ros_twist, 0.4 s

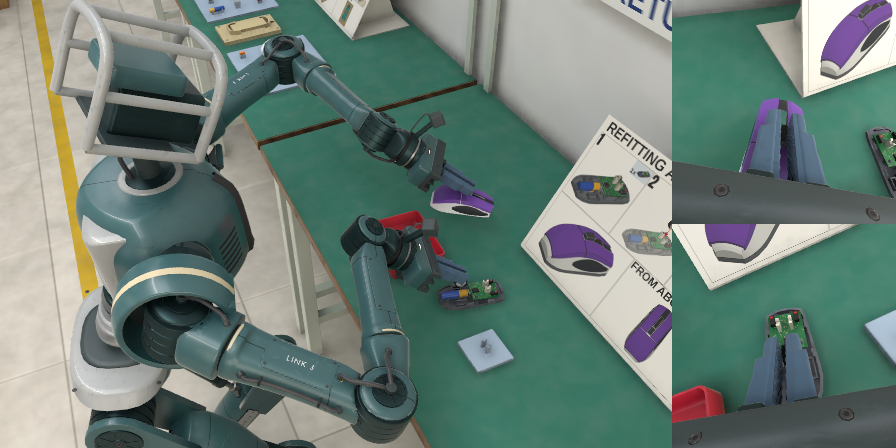R 520 -79 63, 82 -4 -58, -5 -100 0, 6. L 590 100 110, 78 -32 -55, -39 -92 -1, 8. Base. Camera 210 -899 978, 9 74 -67, 98 -17 -6

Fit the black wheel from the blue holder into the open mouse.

right_twist: {linear: {x: 0.024, y: 0.001, z: 0.002}, angular: {x: 0.00, y: 0.00, z: 0.00}}
right_gripper: {position: 0.000}
left_twist: {linear: {x: 0.000, y: 0.000, z: 0.000}, angular: {x: 0.00, y: 0.00, z: 0.00}}
left_gripper: {position: 0.000}
cmd_vel: {linear: {x: 0.000, y: 0.000}, angular: {z: 0.000}}
